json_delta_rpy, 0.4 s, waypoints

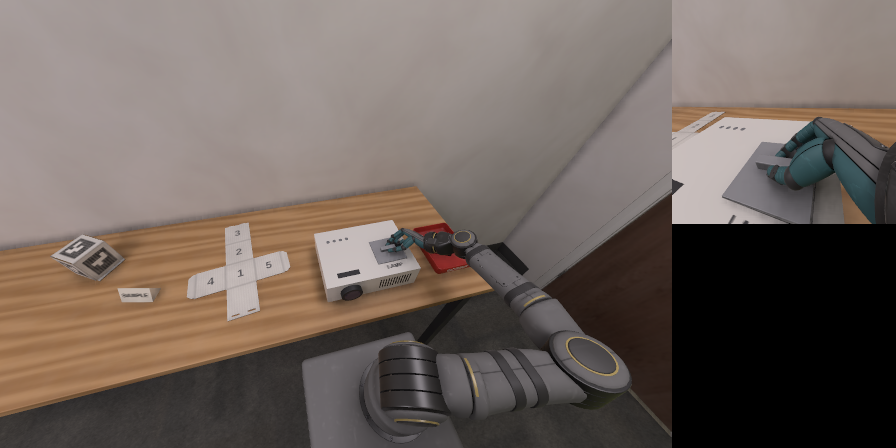R 425 -141 110, 3 80 -60, 100 -3 1, 4, tips 13 27 104, 13 49 105, 6 38 53. Base. Camera 17 139 694, 68 -16 -72, -23 -97 0

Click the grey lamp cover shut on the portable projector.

{"arm": {"position": {"x": 1.1, "y": -0.7, "z": -4.7}, "rotation": {"roll": 1.9, "pitch": 2.1, "yaw": 0.0}, "grip": 0.00, "thumb": {"thumb_x": 1.6, "thumb_y": 9.8, "thumb_z": -2.9}, "index": {"index_x": 1.9, "index_y": -9.8, "index_z": -3.7}, "middle": {"middle_x": 0.0, "middle_y": 0.0, "middle_z": -0.1}}, "base": {"forward": 0.4, "left": -0.3, "turn_left": 0.0}}
